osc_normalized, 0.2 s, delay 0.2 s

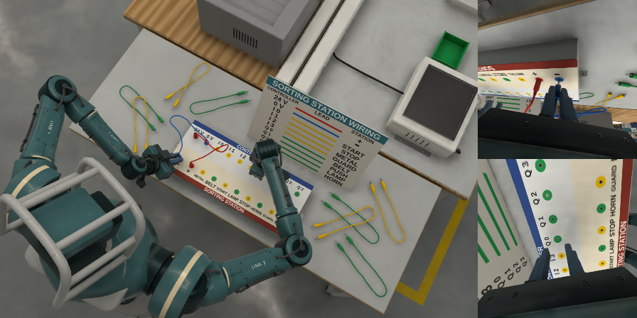R 488 -215 100, 0 0 -100, -100 1 0, 30. L 383 59 86, 59 -27 -76, 43 90 1, 10. Base. Camera 111 -325 1511, 25 13 -96, 49 -87 1

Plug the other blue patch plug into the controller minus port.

[0.000, 0.000, 0.000, 0.000, 0.000, 0.000, 0.46, 0.000, -0.009, -0.018, 0.000, 0.000, 0.000, 0.99, 0.000, 0.000, 0.000]
